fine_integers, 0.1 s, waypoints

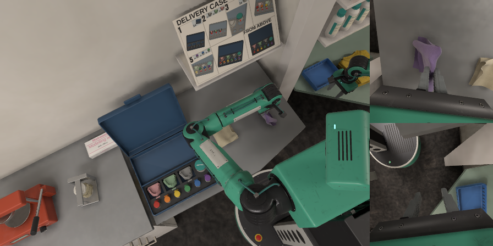R 376 -406 110, 0 14 -99, 100 0 0, 46. L 451 -61 98, 2 0 -100, 0 100 0, 11. Base. Camera 55 383 1365, 39 -5 -92, -43 -89 -14
37646,-40603,11027,-21502,-21506,-1521,4642,45054,-6125,9845,35,31237,-68,1070,0,0,0

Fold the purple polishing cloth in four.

37614,-40535,11000,-21502,-21507,-1522,4642,45672,-4164,13609,57,31276,-60,532,-6,-91,3
